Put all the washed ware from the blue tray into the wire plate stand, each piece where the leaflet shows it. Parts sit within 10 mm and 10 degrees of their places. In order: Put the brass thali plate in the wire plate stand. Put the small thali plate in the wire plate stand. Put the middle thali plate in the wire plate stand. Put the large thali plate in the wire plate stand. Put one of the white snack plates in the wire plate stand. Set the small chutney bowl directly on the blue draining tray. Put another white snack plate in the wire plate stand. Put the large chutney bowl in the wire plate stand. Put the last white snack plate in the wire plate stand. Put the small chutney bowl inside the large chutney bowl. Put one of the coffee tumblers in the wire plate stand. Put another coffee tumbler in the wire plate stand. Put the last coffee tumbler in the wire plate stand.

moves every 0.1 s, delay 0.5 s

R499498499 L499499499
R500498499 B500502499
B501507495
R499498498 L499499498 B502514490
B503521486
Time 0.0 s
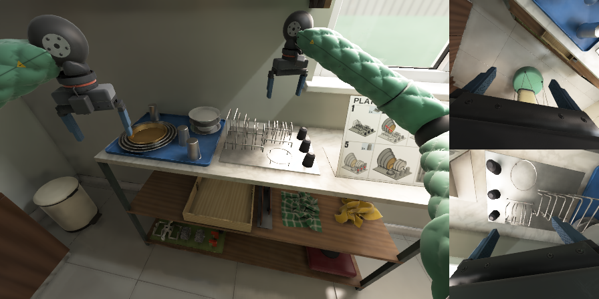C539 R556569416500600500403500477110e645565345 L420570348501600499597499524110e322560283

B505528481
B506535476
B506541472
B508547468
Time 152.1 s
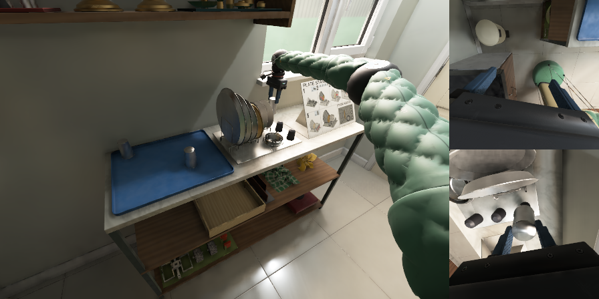C539 R566606491500600499453501588046e601540369 L352569292501600499597499524110e311553178

R501502499
R500507499
R500514499
R501519499
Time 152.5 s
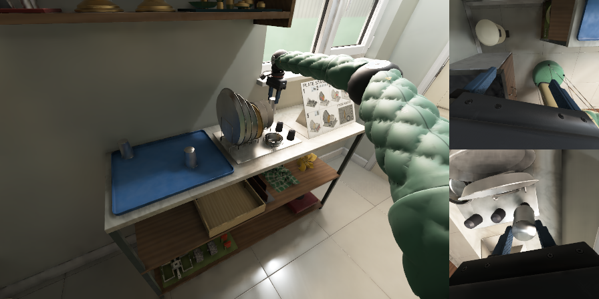C539 R566606491500600500453500588046e601540370 L351570292501600499597499524110e310553178

R502520499
R501520499
R501519499
R500515499
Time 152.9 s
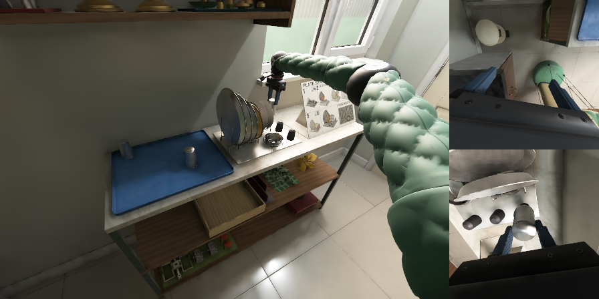C539 R565609492500600500453500588046e600541370 L351569292501600499597499524110e310553178

R501511499
R502510498
R502507498
hold
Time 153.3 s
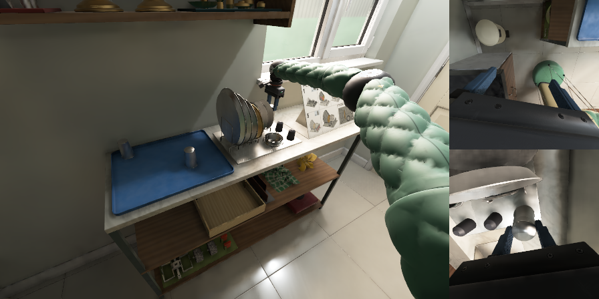C539 R565619492500600500453500588046e600546370 L351569292501600499597499524110e310553178

hold
R501499499500500501518
hold
hold
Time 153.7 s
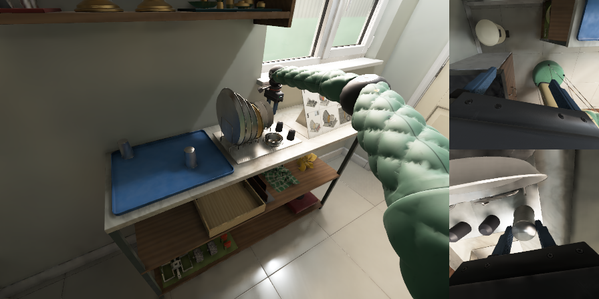C539 R566624492500600500453500588046e599549371 L351570292501600499597499524110e311553178

hold
R501492498
R500481499
R501471492e498488500
R502466480501501500500e518479492
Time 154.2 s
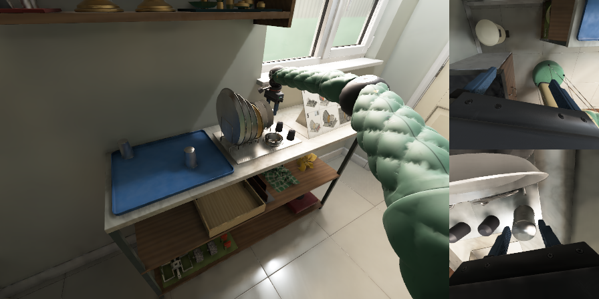C539 R565624492500600500453500588064e599550371 L351570292501600499597499524110e310553178

R505464469e532476485
R506464462502502501500e539479481
R506466457502502502500e540480479
R507468454501502502500
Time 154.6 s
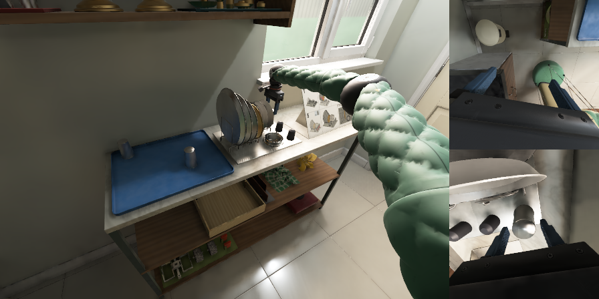C539 R565621492499600500453500588064e600548371 L351569292501600499597499524110e310553178

R503470453501502501500
R498472452500502501500
R493474452500502501504
R489475451e521488481
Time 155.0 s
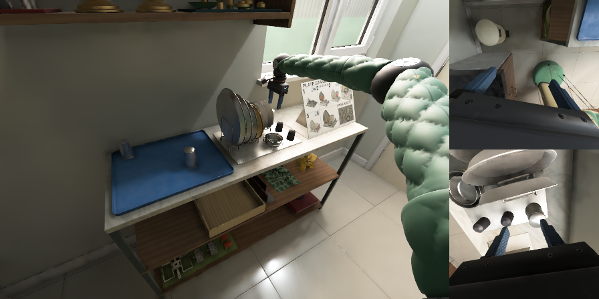C539 R566607481499600502454498589064e616537363 L352570292501600499597499524110e311553178

R484477449
R480480450
R477484452
R474485453
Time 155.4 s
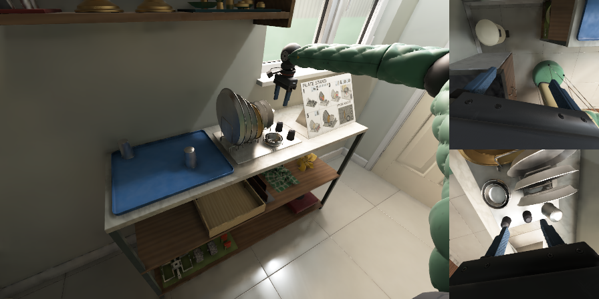C539 R567594461498600505457495590064e635529351 L351569292501600499597499524110e310553178

R471486454e501491496
R469488454e498489498
R467490455e494491502
R466491457499500500500e491492505
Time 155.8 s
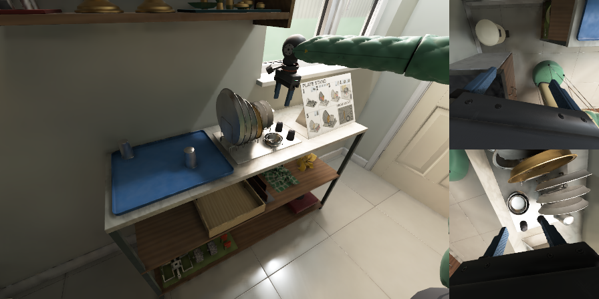C539 R560585440498600505458494591068e645524341 L351570292501600499597499524110e310553179

R463494459e486491509
R460498461498500500500e482491513
R458502465e477492517
R457505470498500500500e473491519
